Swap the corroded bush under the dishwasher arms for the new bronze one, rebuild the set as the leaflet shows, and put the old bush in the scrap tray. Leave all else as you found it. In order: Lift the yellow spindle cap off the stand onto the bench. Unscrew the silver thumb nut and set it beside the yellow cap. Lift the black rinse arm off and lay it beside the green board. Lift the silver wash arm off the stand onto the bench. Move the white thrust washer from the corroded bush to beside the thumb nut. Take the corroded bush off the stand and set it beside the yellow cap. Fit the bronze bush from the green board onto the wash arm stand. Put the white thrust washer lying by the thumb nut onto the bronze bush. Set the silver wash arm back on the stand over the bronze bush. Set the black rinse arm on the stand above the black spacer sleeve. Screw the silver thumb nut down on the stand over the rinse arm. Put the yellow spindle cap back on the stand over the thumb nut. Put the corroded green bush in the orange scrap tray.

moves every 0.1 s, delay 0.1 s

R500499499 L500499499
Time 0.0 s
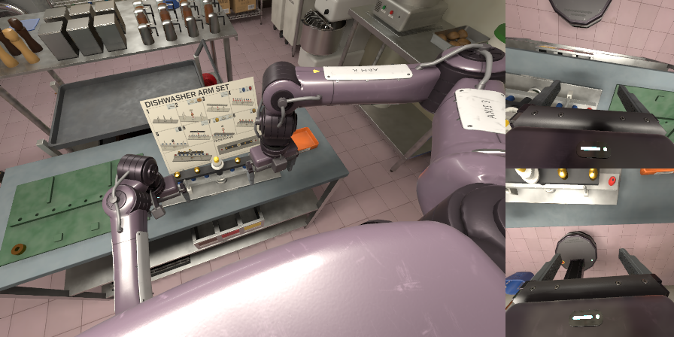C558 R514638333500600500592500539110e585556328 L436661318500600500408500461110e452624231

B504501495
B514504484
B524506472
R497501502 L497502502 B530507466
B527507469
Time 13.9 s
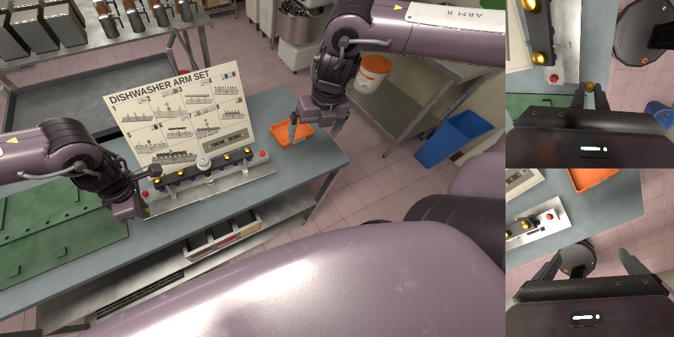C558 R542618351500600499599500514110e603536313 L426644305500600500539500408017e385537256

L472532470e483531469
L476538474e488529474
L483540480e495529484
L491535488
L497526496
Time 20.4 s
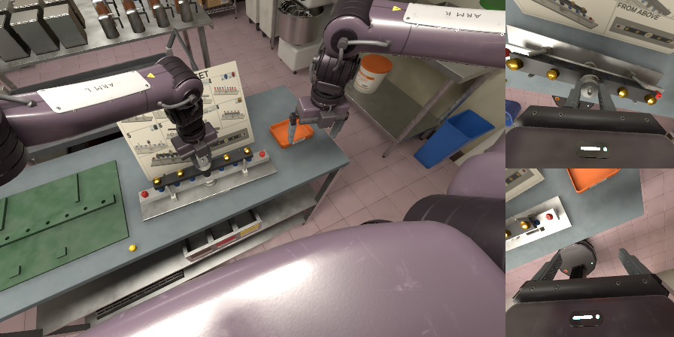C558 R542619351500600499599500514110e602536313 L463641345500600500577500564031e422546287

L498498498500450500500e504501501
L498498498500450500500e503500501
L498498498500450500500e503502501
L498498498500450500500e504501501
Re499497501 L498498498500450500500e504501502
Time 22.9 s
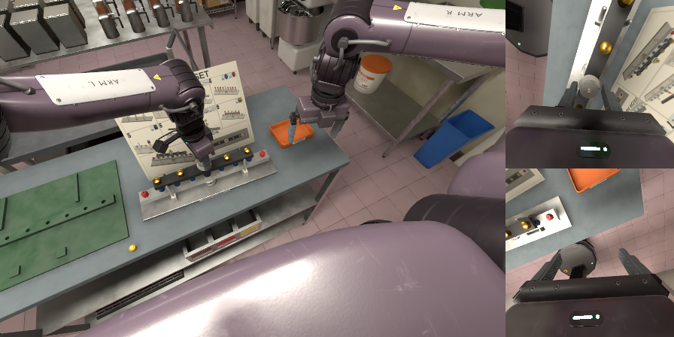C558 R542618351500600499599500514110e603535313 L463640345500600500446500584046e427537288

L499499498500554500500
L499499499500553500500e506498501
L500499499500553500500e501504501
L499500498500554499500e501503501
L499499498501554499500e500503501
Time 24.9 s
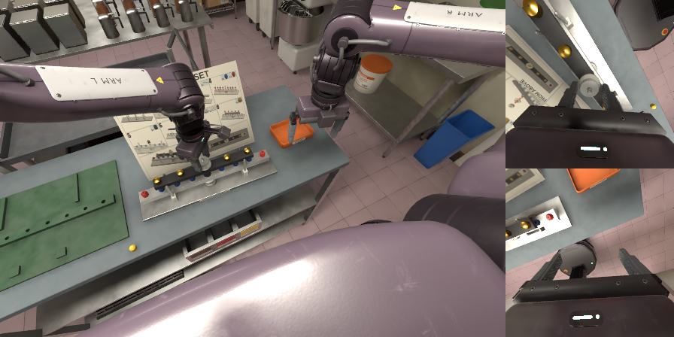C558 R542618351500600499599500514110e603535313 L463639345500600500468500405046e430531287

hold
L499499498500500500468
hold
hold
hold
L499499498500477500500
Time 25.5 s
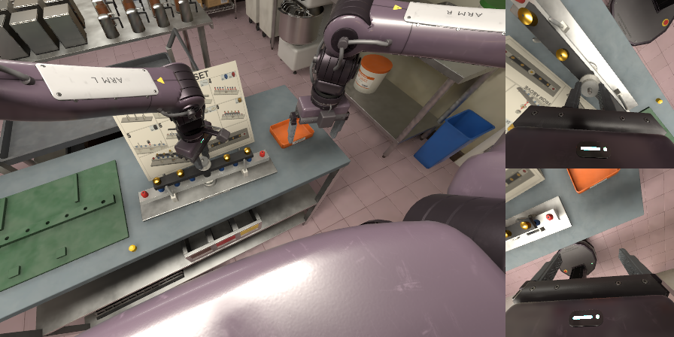C558 R542618351500600499599500514110e602535313 L463639345500600500462500408031e430531287

L499499498500453500500
L499499498500446500500
L499499498500446500500
L499499498500446500500
L499499498500446500500
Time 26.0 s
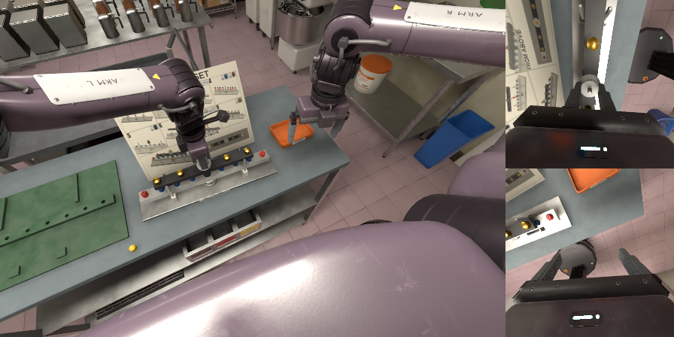C558 R542618351500600499599500514110e603535313 L463639345500600500547500412031e426537287

L499500498500446500500
L498500498500446500500
L498500498500446500500e501510501
L498500499500446501500
L498500499500446500500e503502501
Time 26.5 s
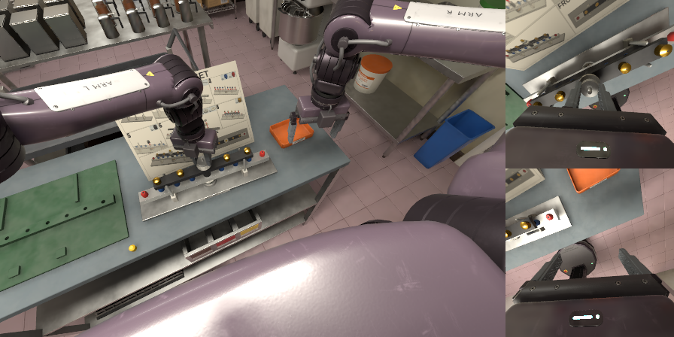C558 R542618351500600499599500514110e602535313 L463639345500600500600500496031e422544287

L498500499500446500500e504497501
L498500499500447501500e505500502
L498500499500446501500e505501502
L498500499500446500500e503501501
L498500499500446500500e503502501
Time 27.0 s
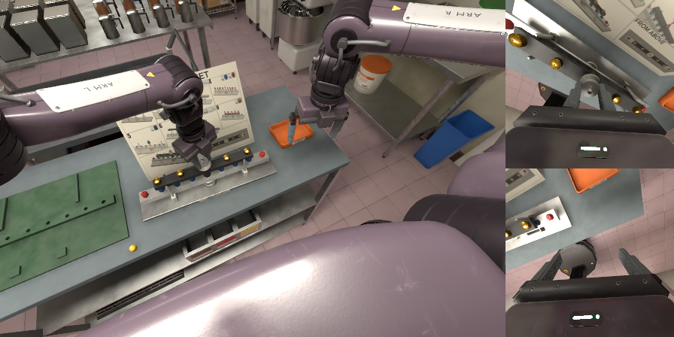C558 R542618351500600499599500514110e602535314 L463639345500600500554500584031e422545287

L497500498500446501500e503500501
L497500498500446500500e503501501
L497500498499446500500e503502501
L497500498499446500500e506499502
L498500498500446500500e503501501
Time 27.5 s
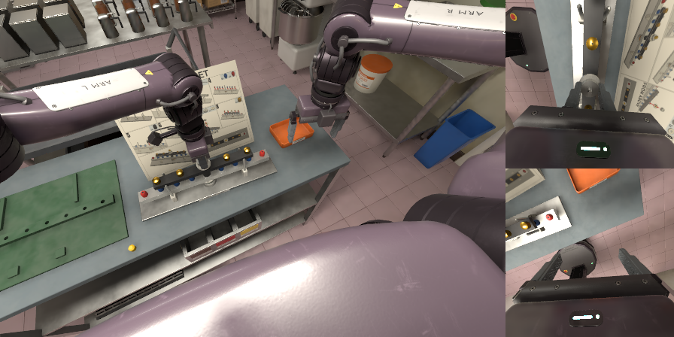C558 R541617351500600499599500514110e602535313 L463638345500600500455500589031e422544287

L498500498500446500500e503502501
L498500498499446500500e505503502
L498500498499446500500e504503502
L498500498500446500500e502500501
L498500498500449500515
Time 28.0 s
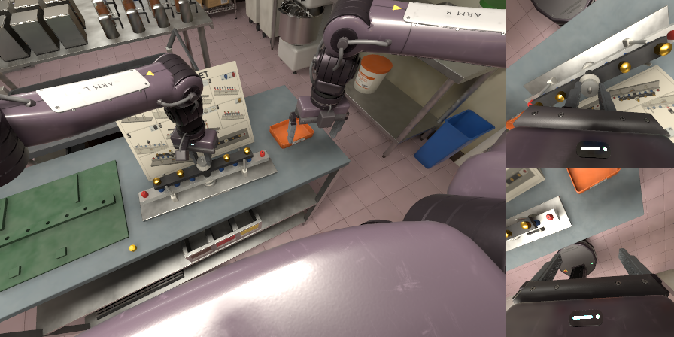C558 R541618351500600499599500514110e602535313 L463639345500600500400500506031e422545287

L498500497500465500500
L498500497500483500500
L498500497500494500500
L498500498500502500500
L500499499500523499500e507491502
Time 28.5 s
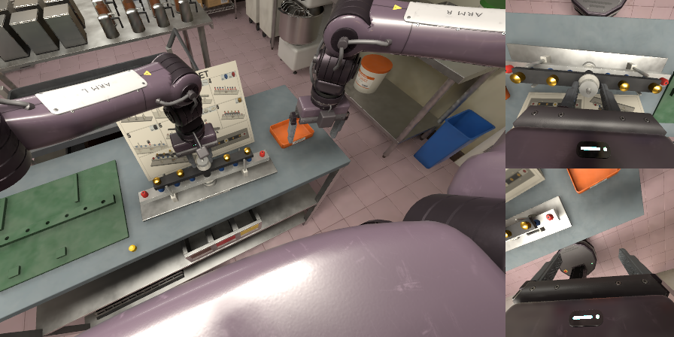C558 R542618351500600499599500514110e602535313 L462639345500600500408500462046e421547287

L501499499500544500500
L501499498500553500500
L501500498500554500500
L499499499500554500500e510486501
L499499498500554500500
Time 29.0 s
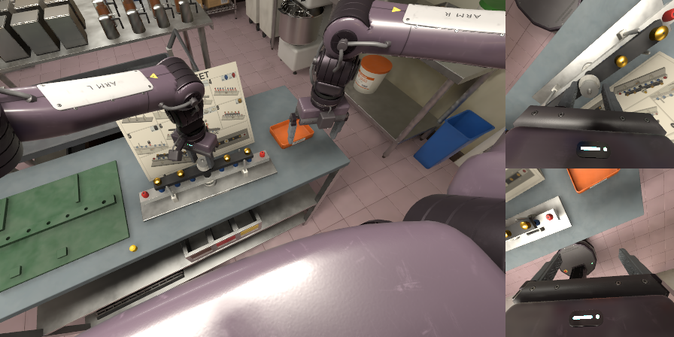C558 R542618351500600499599500514110e602535313 L463640345500600500411500545046e424542287

L500499498500554500500
L499499499500554499500e510486500
L499499499500554499500
L500499498500554500500e507493500
L500499498501553500500e503500501
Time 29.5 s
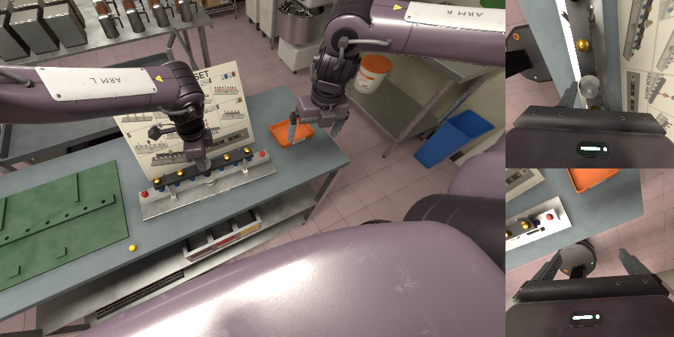C558 R542618351500600499599500514110e603535313 L463639345500600499495501600046e429533287

L499499498501554500500e501503501
L499499498500554500500e502503501
L499499498500554500500e501503501
L499499499500553500500e502502501
L500500499500554500500e504500501
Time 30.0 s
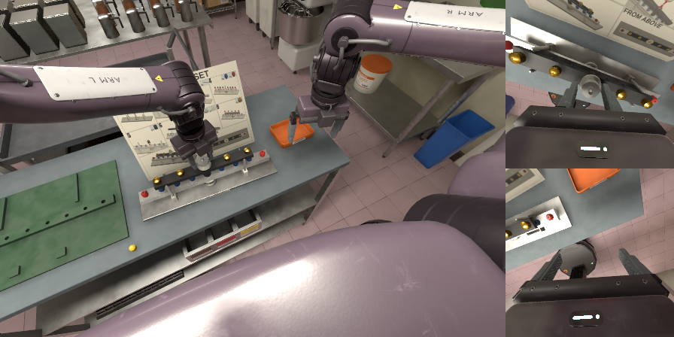C558 R542618351500600499599500514110e603535313 L463639345500600500583500555046e429532287

L500499499500554500500e503501501
L500499498500554500500e501503501
L499500498500554500500e501503501
L499500498500554500500e504500501
L499499499500554499500e503501501
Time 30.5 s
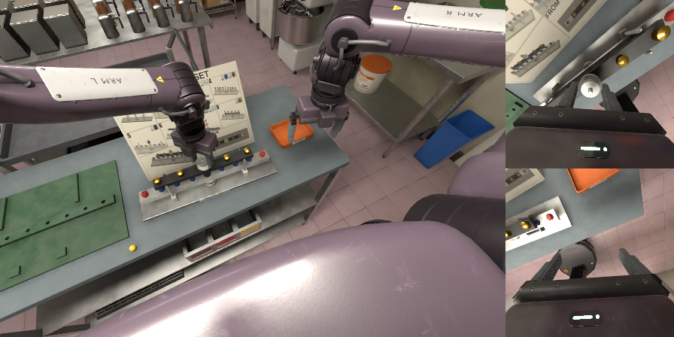C558 R542618351500600499599500514110e603535313 L463639345499600500590500456046e429532287

L500499499500554499500e501503501
L500499498500554500500e502502501
L499499498500554500500e503501501
L499499498500553500500e502502501
L500499498500551500460e503501501
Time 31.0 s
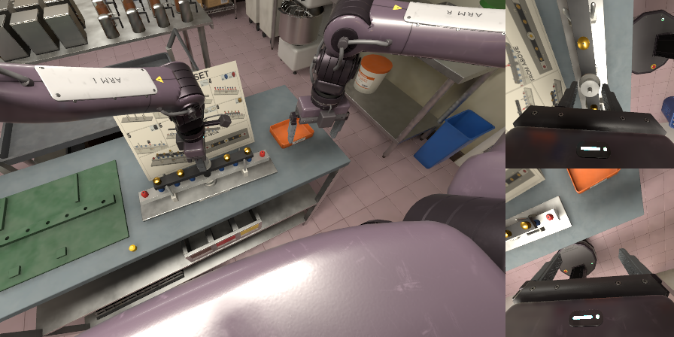C558 R542618351500600499599500514110e603535313 L463639345500600500507500400046e429532287

L500499499500535500460
L500499499500517500460
L500499499500507500500
L499499498500502500468
hold
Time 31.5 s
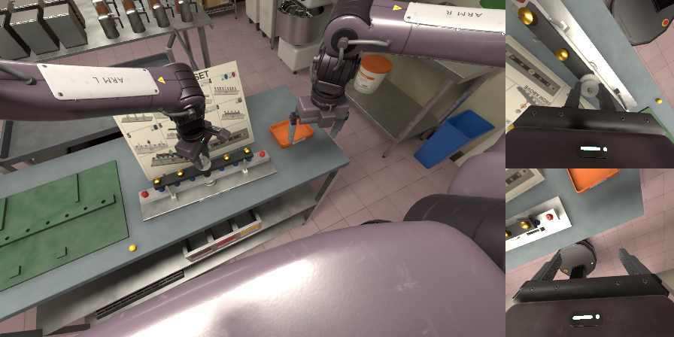C558 R542618351500600499599500514110e602535313 L463639345500600500462500408031e430531287

hold
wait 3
L499499498500477500500
L499499498500453500500
L499499498501446500500
L499499498501446500500
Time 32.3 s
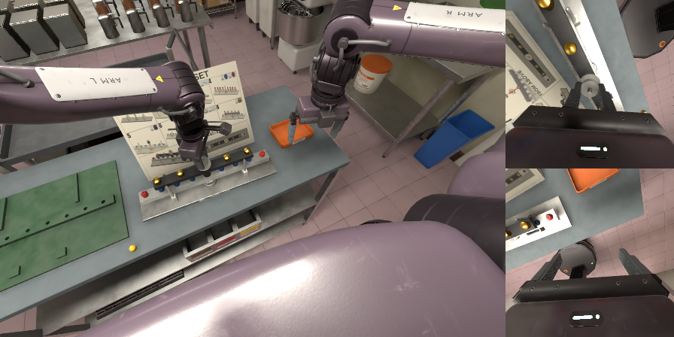C558 R542618351500600499599500514110e602535313 L463639345500600500497500400031e428534287

L499499499500446500500
L499499499501446500500
L499499499501446500500
L499499499500446500500
L499499499500446500500e501509501
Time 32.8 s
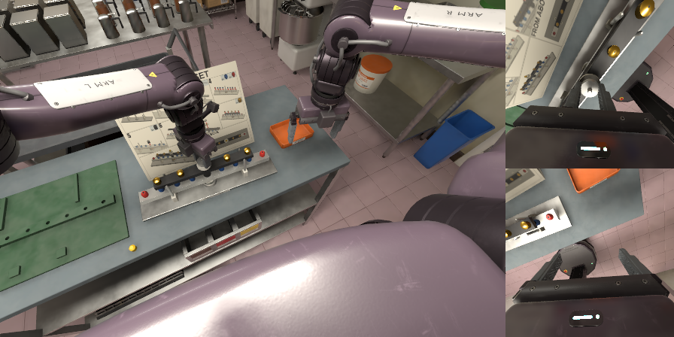C558 R542618351500600499599500514110e602535313 L463639345500600500584500446031e423542287

L499499499500446501500e502503501
L499499499500446501500e503501501
L498499499500446500500e503500501
L498499499500446501500e505502502
L498500499500447501500e505501502
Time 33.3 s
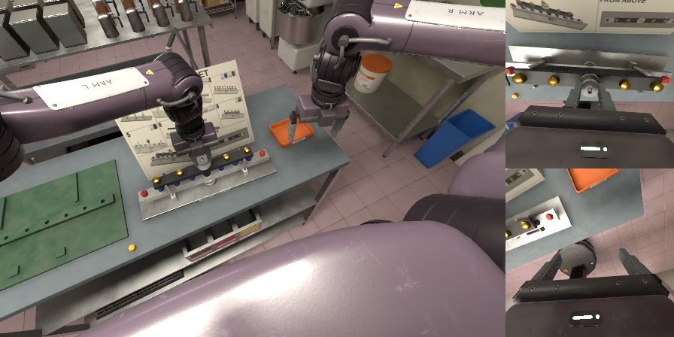C558 R542617351500600499599500514110e602535313 L463638345500600500589500546031e422544287

L498500499500446501500e506499502
L498500499500446501500e503500501
L498500499500446500500e503500501
L498500498500446500500e503499501
L498500498500446501500e505501502
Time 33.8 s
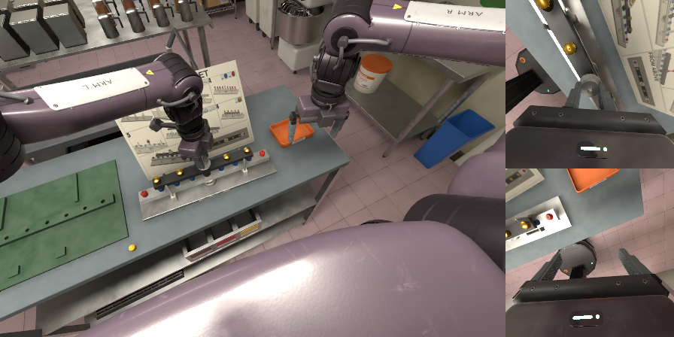C558 R542617351500600499599500514110e602535313 L463639345500600500505500600031e422544287

L498500498499446500500e503502501
L498500498500446500500e503503501
L498500498500446500500e503504501
L498500498499446500500e505499502
L498500498499447500500
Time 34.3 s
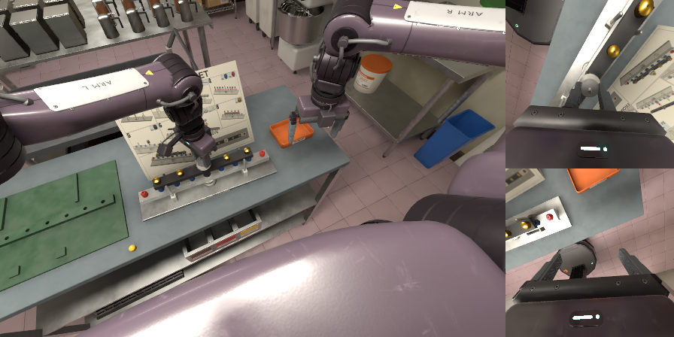C558 R541617351500600500599500514110e602535313 L463639345500600500416500554031e422545287

L498500498500447500500e502502501
L498500497500449500515
L499500498500465500500
L499500498500482500500
L499499498500493500500
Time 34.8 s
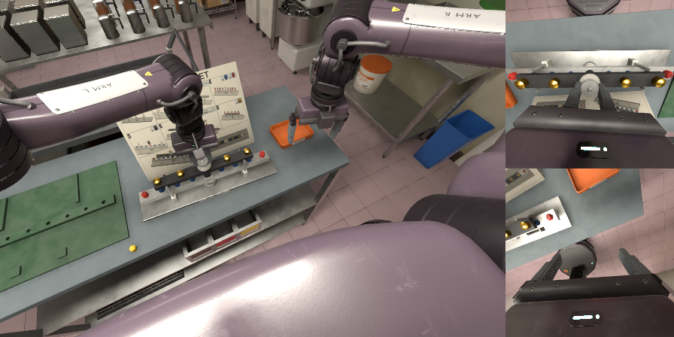C558 R542619351500600499599500514110e602535313 L463639345500600500406500467038e422547287

L500499498500502500500
L501499498500524500500e505492501
L501499498500544500500
L500498498500552500500
L500499499500554500500e509486502
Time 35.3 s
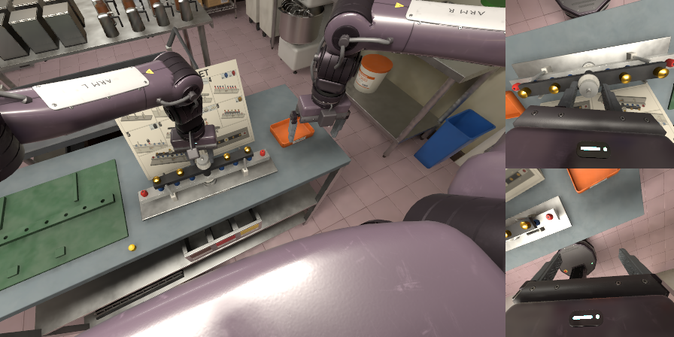C558 R542617351500600499599500514110e603535313 L463638345500600500400500495046e423543287

L499500498500554500500
L499499498500554500500
L500500498499554500500e512486501
L500499499500554500500
L499499498500554500500
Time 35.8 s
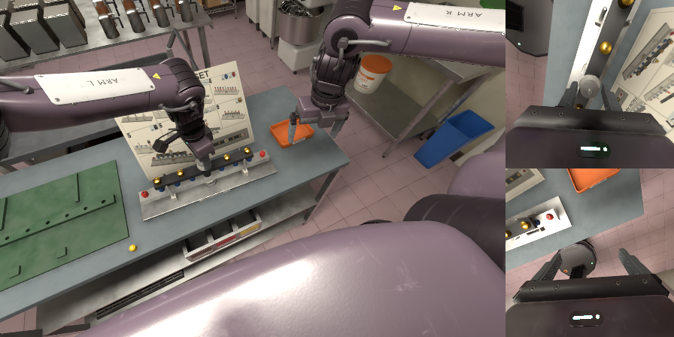C558 R542618351500600499599500514110e603535313 L463639345500600499445500584046e427536288

L499500498500554500500e507494500
L499499499500554499500e505499501
L499499499500553500500e502503501
L499499499501554500500e501503501
L500500498500554500500e501503501
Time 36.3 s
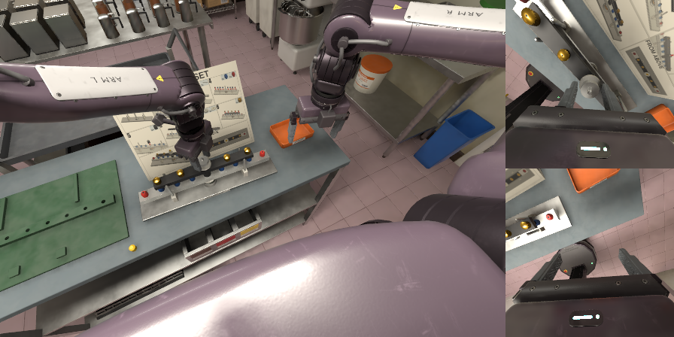C558 R542618351500600499599500514110e603535313 L463639345499600500545501589046e429532287

L500499498500554500500e504502502
L500499498500554500500e503501501
L499499499500554500500e503501501
L499499499500553500500e501503501
L499499498500554499500e501503501
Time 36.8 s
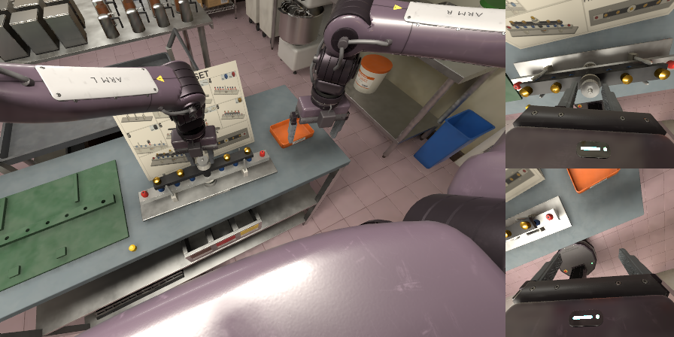C558 R542618351500600499599500514110e602535313 L463639345499600500600501506046e429532287

L499499498500554499500e503500501
L499499499500554500500e503501501
L500500498500554500500e504503502
L500500498500554500500e502503501
L500499498500554500500e502502501
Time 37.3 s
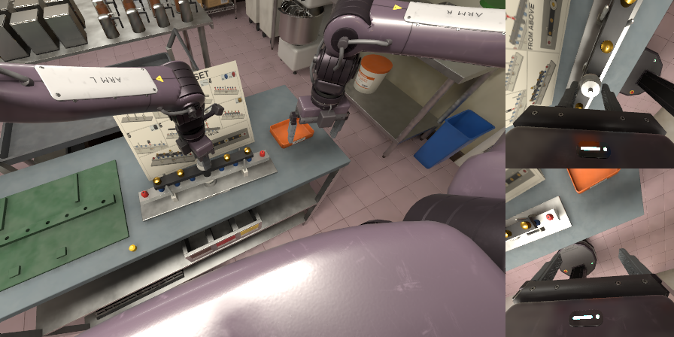C558 R542618351500600499599500514110e603535313 L463639345500600500556500417046e429532287

L500499498500554500500e501503501
L499499498500551500460
L499499498500535500460
L500498499500517499460e503500501
L499498499500506499460
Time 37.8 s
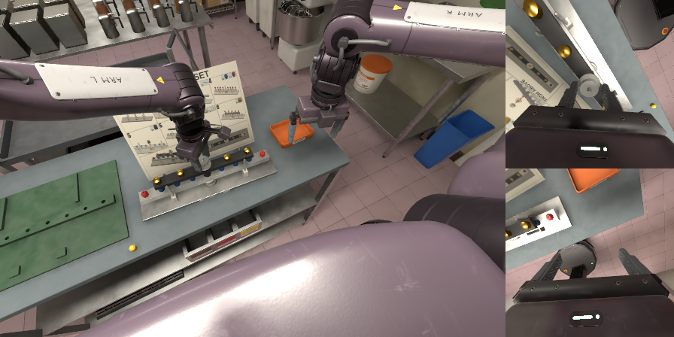C558 R542618351500600499599500514110e603535313 L463639345500600500467500405040e430530287

hold
hold
hold
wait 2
L499499498500477500500
L499499498500453500500
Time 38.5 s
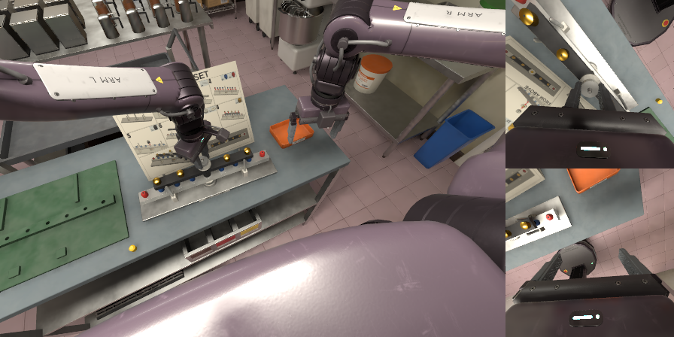C558 R542618351500600499599500514110e602535313 L463639345500600500462500407031e429531287

L499499498500446500500
L499499498500446500500
L499499499500446500500
L499499499500446500500
L498499499500446500500
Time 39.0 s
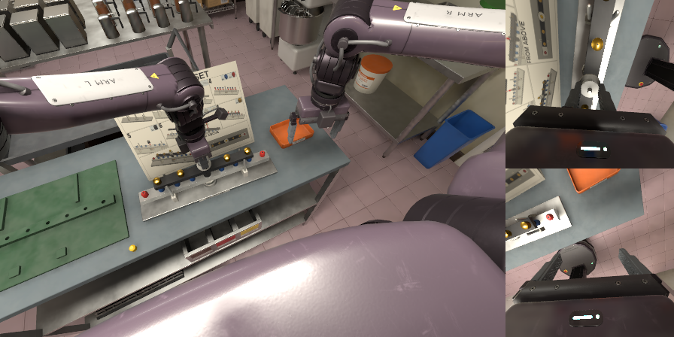C558 R542618351500600499599500514110e602535313 L463639345500600500555500417031e425539287

L498499499500446500500
L498499499500446500500e501509501
L498499499500446500500
L498499499500446500500e503502501
L498499499500446500500e507497502
